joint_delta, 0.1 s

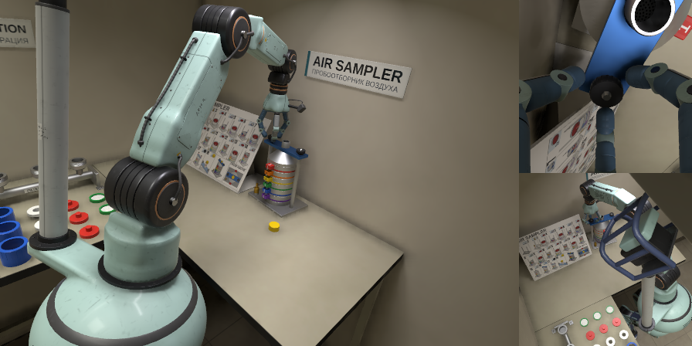R joints 2 22 76 0 72 -152, 537 -17 234, 0 0 -100, -87 50 0, 41, tips 0 -28 146, 25 14 146, -25 14 146. Torso joints 202. Base. Camera -434 -408 586, 82 36 -43, 44 -89 10

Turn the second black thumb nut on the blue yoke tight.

R502498504504495347501t500500500i501501500m500500500 B500500500
